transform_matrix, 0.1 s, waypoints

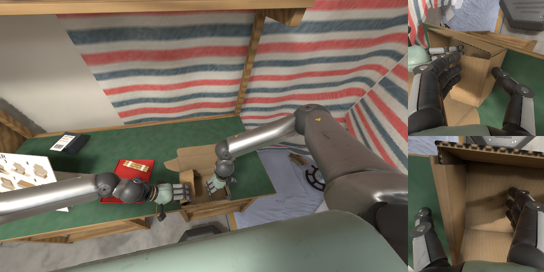R 365 -142 763, 1 -3 -100, -14 99 -3, 126, tips 0 -90 137, 23 62 148, 0 61 148, -23 65 146. L 327 54 836, 2 -64 -77, -2 77 -64, 53, tips 0 37 145, 23 -35 147, 0 -33 147, -23 -36 146. Base. Head -10 50. Camera 128 -11 1488, 63 -11 -77, -17 -99 0
right matrix: -0.990 -0.137 0.010 0.365 -0.138 0.990 -0.032 -0.142 -0.005 -0.033 -0.999 0.763; gripper: 0.126; thumb: 0.000 -0.090 0.137; index: 0.023 0.062 0.148; middle: 0.000 0.061 0.148; ring: -0.023 0.065 0.146
left matrix: -1.000 -0.022 0.021 0.327 -0.030 0.770 -0.637 0.054 -0.002 -0.638 -0.770 0.836; gripper: 0.053; thumb: 0.000 0.037 0.145; index: 0.023 -0.035 0.147; middle: 0.000 -0.033 0.147; ring: -0.023 -0.036 0.146
base: 0.000 0.000 0.000
head: -0.173 0.873

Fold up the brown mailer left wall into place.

right matrix: -0.988 -0.152 0.013 0.362 -0.152 0.986 -0.062 -0.144 -0.003 -0.063 -0.998 0.756; thumb: 0.000 -0.090 0.136; index: 0.023 0.058 0.150; middle: 0.000 0.059 0.150
left matrix: -0.999 -0.034 0.018 0.331 -0.038 0.861 -0.506 0.049 0.001 -0.507 -0.862 0.828; gripper: 0.054; index: 0.023 -0.036 0.147; middle: 0.000 -0.035 0.146; ring: -0.023 -0.035 0.147
head: -0.183 0.875
